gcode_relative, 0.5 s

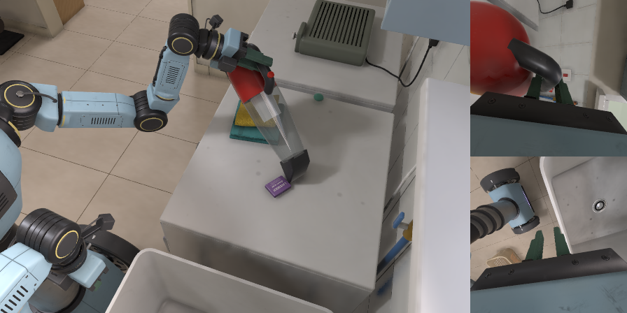R 368 -50 113, -1 0 -100, 99 -14 -1, 22. L 556 520 278, 84 34 -43, 51 -20 83, 25. Camera 724 -198 858, -19 58 -79, 94 33 1

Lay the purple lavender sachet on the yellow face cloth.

T2 G91 G1 X55.6 Y28.9 Z-13.8 A-6.4 B-6.8 C-9.1 S0.0
